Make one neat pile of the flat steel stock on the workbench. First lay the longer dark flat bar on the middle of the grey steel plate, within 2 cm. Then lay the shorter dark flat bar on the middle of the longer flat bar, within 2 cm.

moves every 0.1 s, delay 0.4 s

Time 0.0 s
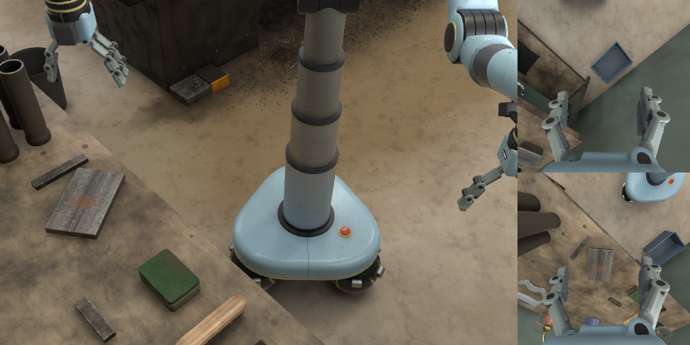C546 R423643453500600500600500497104e408546521 L599663392500600500600500497104e601631467

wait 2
R497502501499501500500
R493505500498504500500
R489509500496507500500 L500499501
R486512500495509501500
R484516499494511501500
R483520498493514501500
R483523496491516501500 L500500500
R484526494490518501500
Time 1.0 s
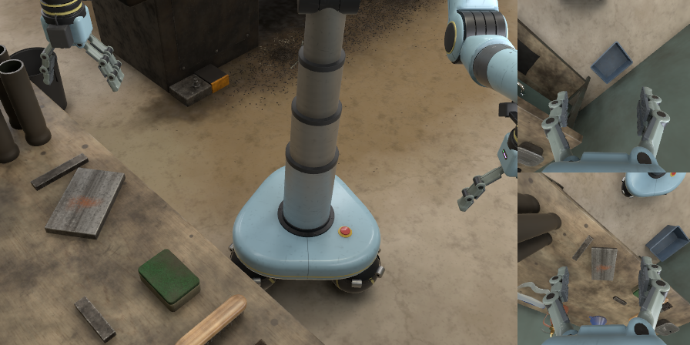C546 R419646453500600495599500489104e403554526 L599662392500600500600500497104e601631467

R487528493489519500500e491564520
R491528491489520500500e496566519
R495527489489520499500e502567516
R498525489490519499500
R501523488490518498500
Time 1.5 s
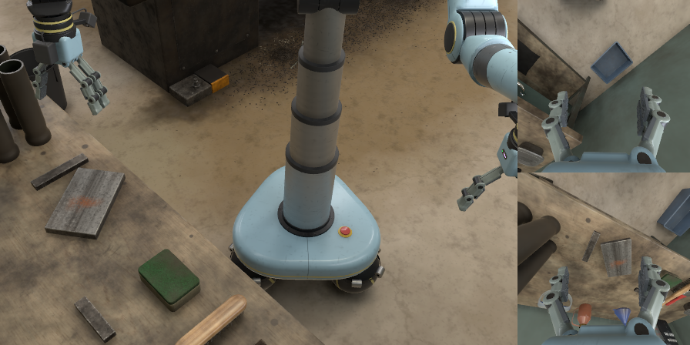C546 R411657451496598483594497465104e397573534 L599662392500600500600500497104e601631467

R503519489491516499500
R504515491493514499500
R504511493495510499500
R503507495496507499500
hold
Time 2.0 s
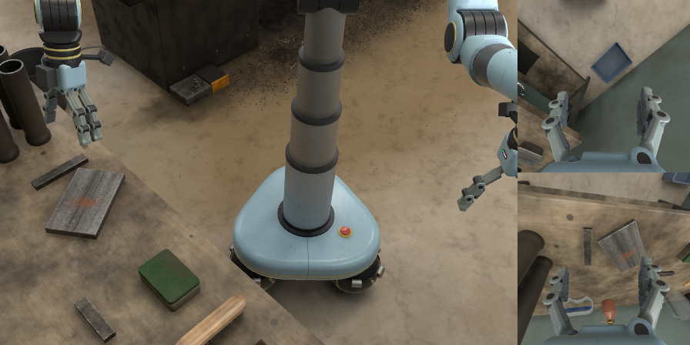C546 R410670446490594467576485436104e400608542 L599662392500600500600500497104e601631467

hold
hold
R500500500
R500500500500500500460
R493503500500500500460
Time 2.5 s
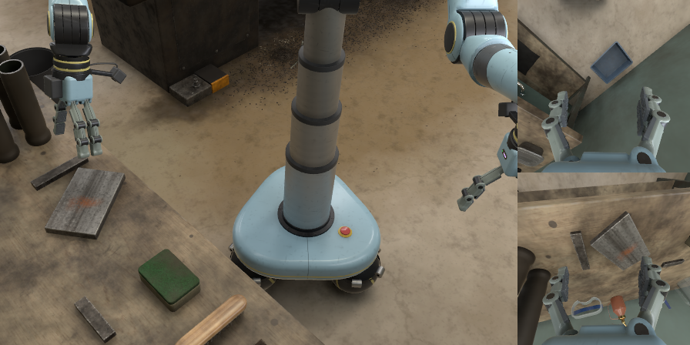C546 R411674443488592463568481429104e403617542 L599663392500600500600500497104e601631467

R483509501500500500460
R473517501500500500460
R468524501500500500462
R471525501
R480522501
R489514501
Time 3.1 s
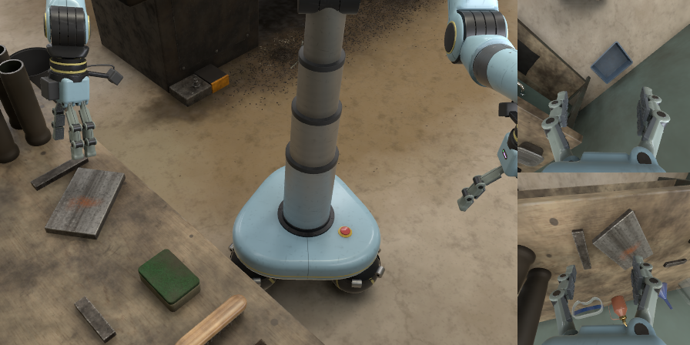C546 R407676443488592463568481429073e402616543 L599663392500600500600500497104e601631467

hold
hold
hold
hold
hold
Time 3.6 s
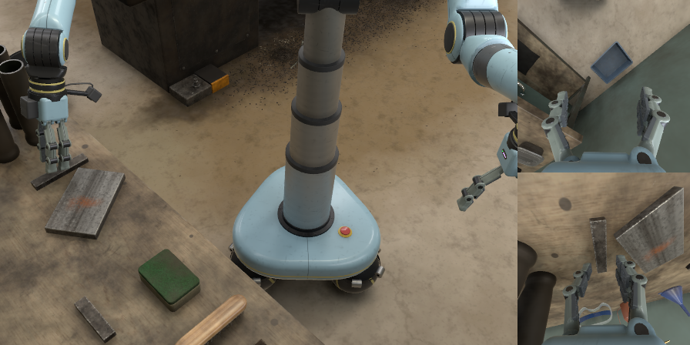C546 R396686444488592464568481429042e405622543 L599663392500600500600500497104e601631467

R501501500
R501507501
R502514502500501500500
R501513502
R501508501
hold
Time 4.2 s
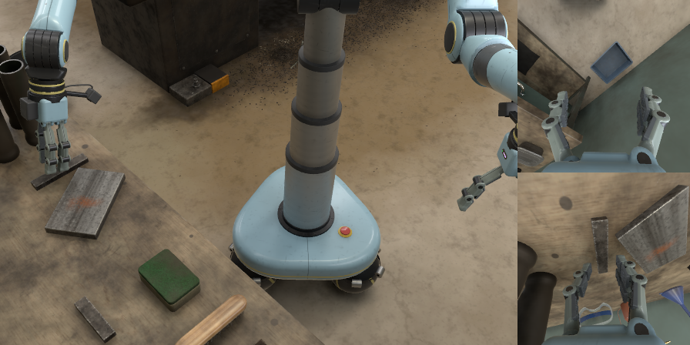C546 R396687444488592463568481429042e405623543 L599663392500600500600500497104e601631467

R500501501
hold
R500500501500500500467
hold
hold
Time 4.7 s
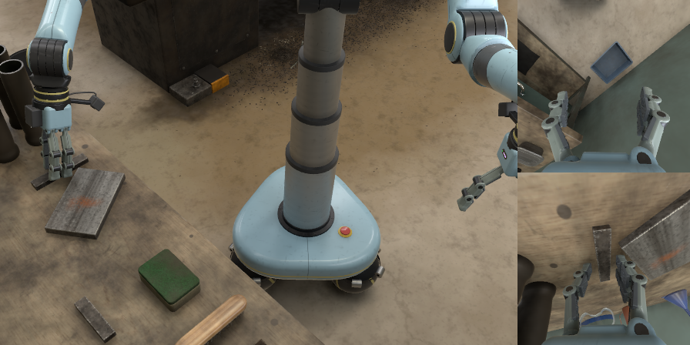C546 R396691444487592464567481429042e407626544 L599663392500600500600500497104e601631467

hold
hold
hold
hold
hold
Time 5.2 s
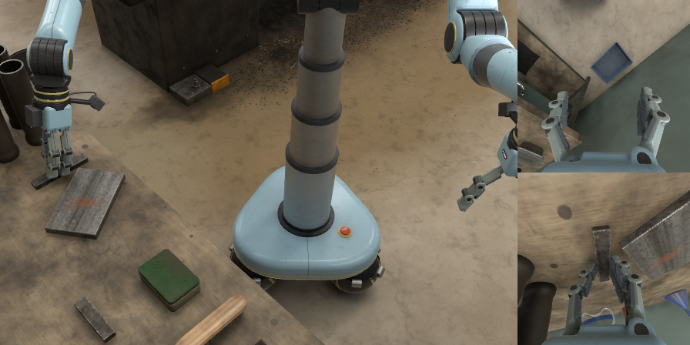C546 R396692444487592463567481429023e407626544 L599663392500600500600500497104e601631467

R501485499
R503470498500498500500
R509456492500490500500
R515452485500482500500
R521454475500474500500
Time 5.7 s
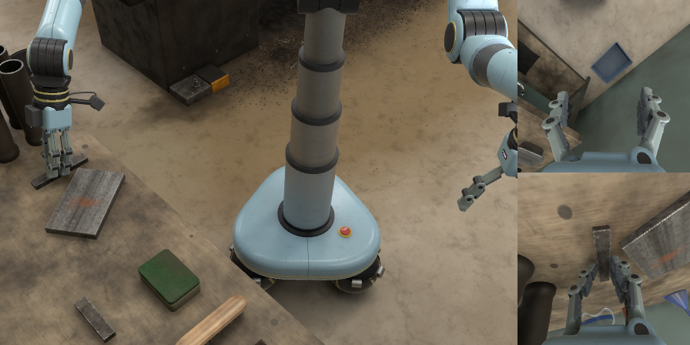C546 R396690444487592464567481429022e406625544 L599663392500600500600500497104e601631467

R526460469500469500500
R530466464499467499500
R531469464499470500500
R527474469499480500500
R521479477500490501500
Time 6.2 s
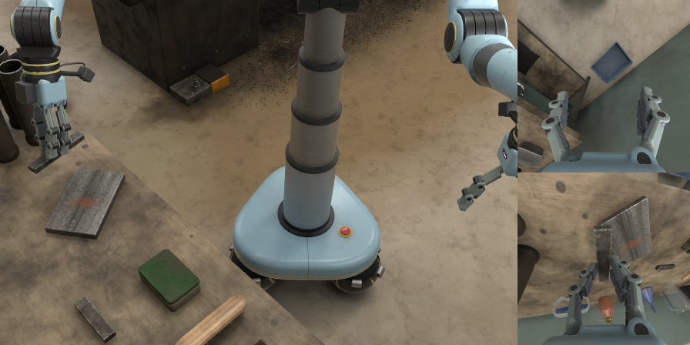C546 R403671437498592462584481449022e402616540 L599662392500600500600500497104e601631467

R511488488
hold
R500499501
R500499501499500499500
hold
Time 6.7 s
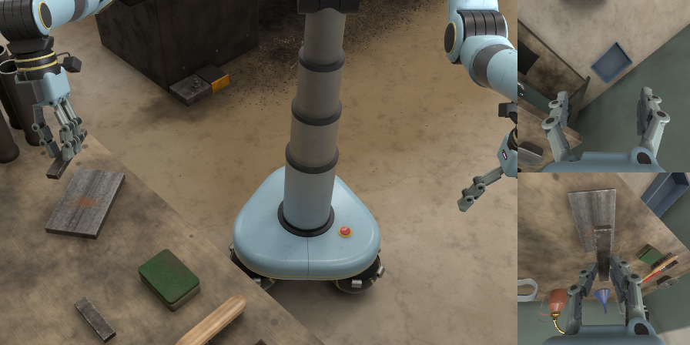C546 R415658422512593464597481483022e415632517 L599663392500600500600500498104e601631467

hold
hold
hold
hold
R500499502
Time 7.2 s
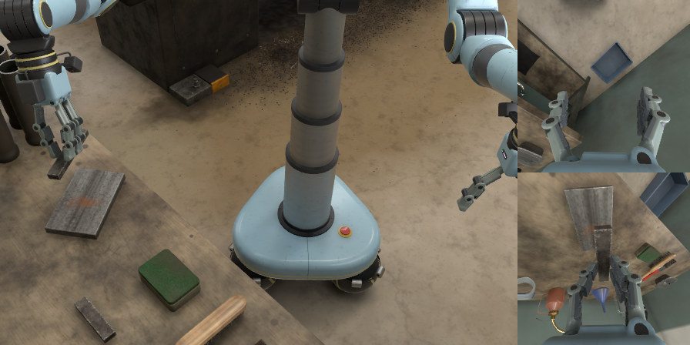C546 R415658422512592463597480483022e415631518 L599663392500600500600500497104e601631467

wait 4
R500504500e501505499 L500504501e500505500
R500511500e501512499 L500511501e500512500
R500520500e500519499 L500520501e500520500
R500525500e500523500 L500526500e500524500
R500527501e500524501 L501528500e500526500
R500524501e499523501 L501526501e500525500
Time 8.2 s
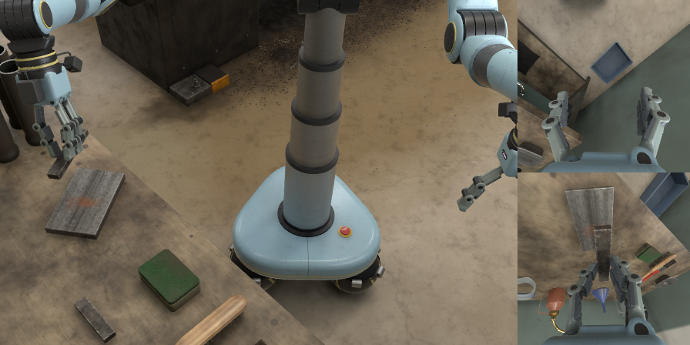C546 R415659422512592463597481483022e415633518 L599664392500600500600500497104e601633468

R500521501e499521500 L501522501e500524500
R500520501e499521499 L500521501e500523499
R501520501e499521499 L500521500e500523499
R501520501e498521500 L500521500e500523499
R500518501e498520499 L500520499e500522498
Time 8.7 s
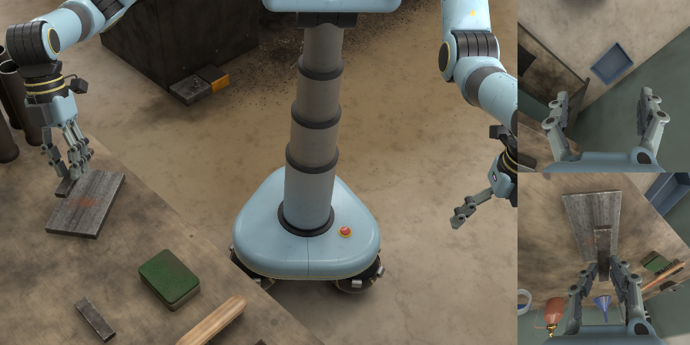C546 R415671422512592463597481483022e415643518 L599675392500600500600500497104e601643468

R500514501e497518499 L500515500e500521497
R500506500500500500500e498511498 L500508500e500513498
hold
R500497501
hold
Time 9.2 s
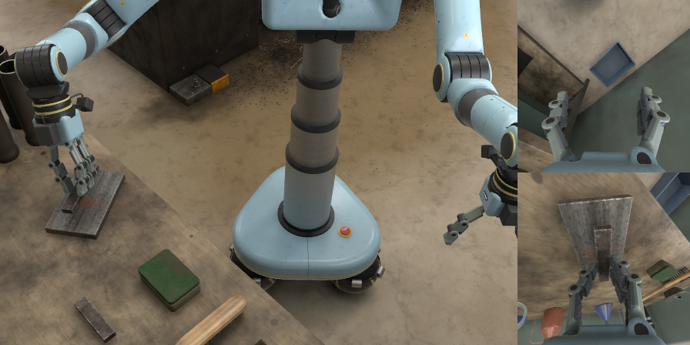C546 R415682422512592463597481483022e413655519 L599687392500600500600500497104e601657467

hold
hold
R501506500
R501512500
R501513501
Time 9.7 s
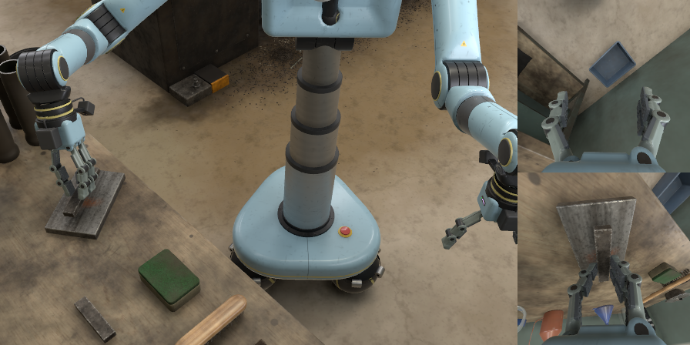C546 R415683422512592463597481483022e413656518 L599688392500600500600500497104e601658467

R501508501500500500520
hold
R500501500
hold
hold
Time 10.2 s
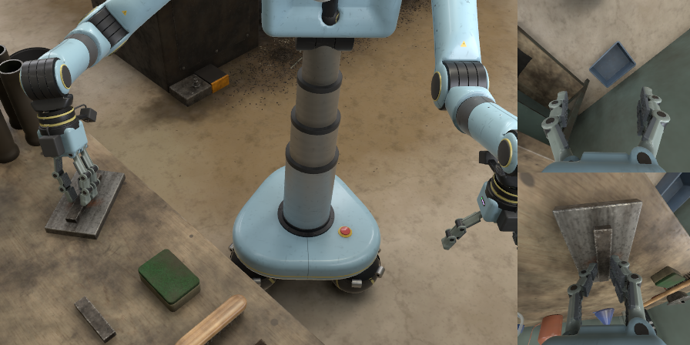C546 R415688422512592463597481483026e414658519 L599688392500600500600500497104e601658467

hold
R501486499
R503473493500501500500
R507467475499504501500
R513473456498509502540
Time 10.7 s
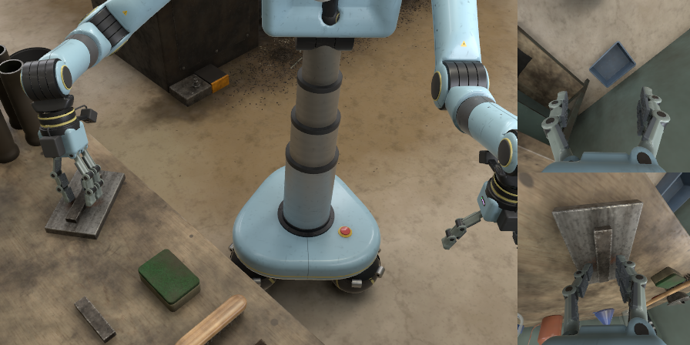C546 R415688422512592463597481483041e414658519 L599689392500600500600500497104e601658467

R517482442496515504540
R519491437495520506540
R518497437495522507540
R517500437495523508536
R516501437496523509500
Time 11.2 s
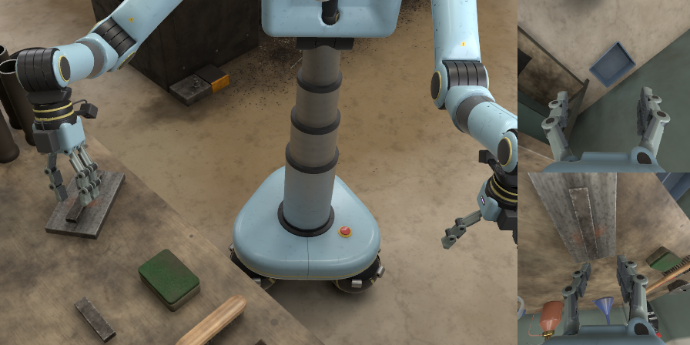C546 R418676410508592461595482476049e420659506 L599688392500600500600500497104e601658467

R517503439496522509500
R516510447496519508500
R514519456497515507500
R511525468498511505500
R507526481498505504500
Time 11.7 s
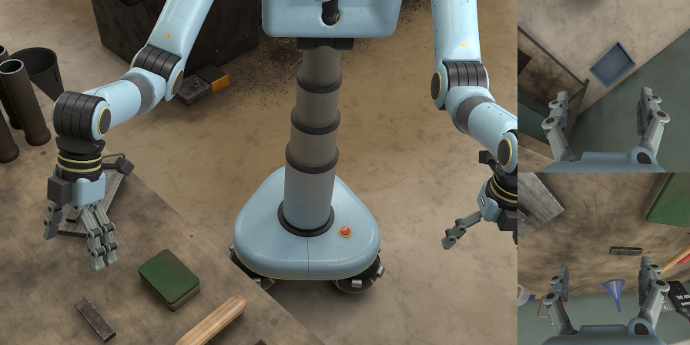C546 R427676375479588458579490440104e454653472 L599689392500600500600500497104e601658467

R503521493498502502500
R500512499
R500503500
hold
hold
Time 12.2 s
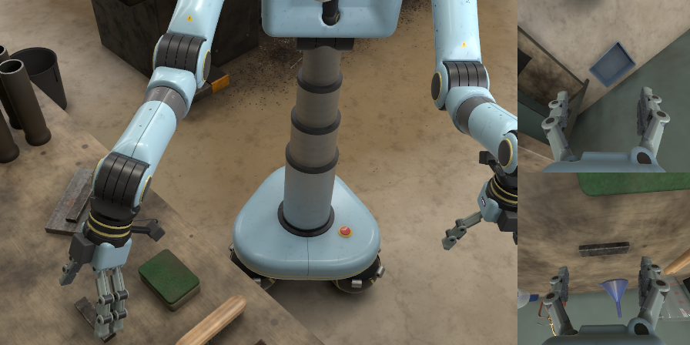C546 R432687361465585460569494428104e466639462 L599689392500600500600500497104e601658467

hold
R501507500500499500500
R501513500
R502513500
R501506500
R501502500
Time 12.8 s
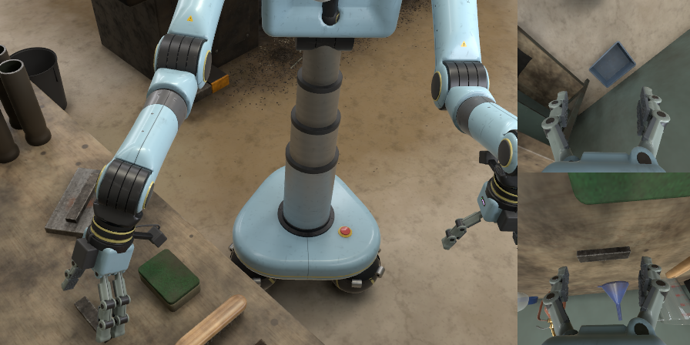C546 R432688361465585460569494428104e466639462 L599689392500600500600500497104e601658467

hold
hold
R500499501500500500468
hold
hold
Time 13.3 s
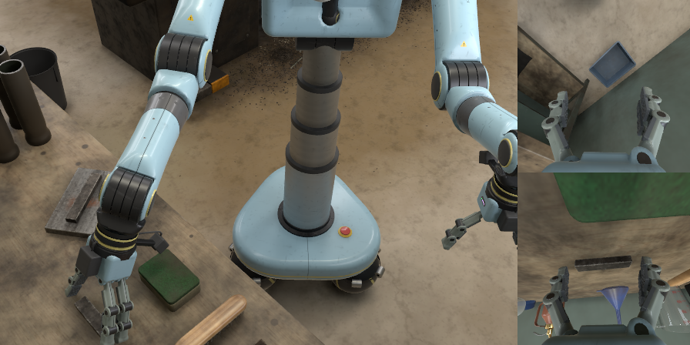C546 R432692361465585459569494428104e466639462 L599689392500600500600500497104e601658467

hold
hold
hold
hold
hold
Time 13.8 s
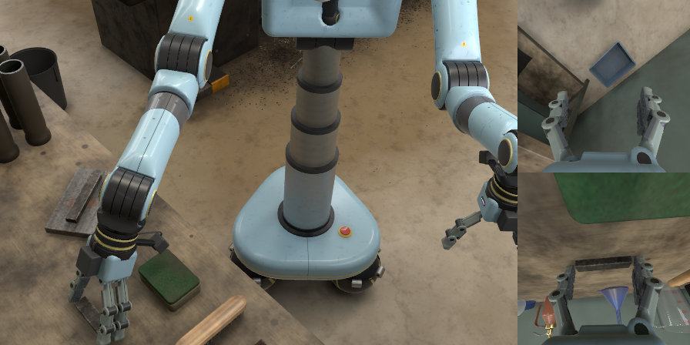C546 R432692361466585459569494428084e466639462 L599689392500600500600500497104e601658467

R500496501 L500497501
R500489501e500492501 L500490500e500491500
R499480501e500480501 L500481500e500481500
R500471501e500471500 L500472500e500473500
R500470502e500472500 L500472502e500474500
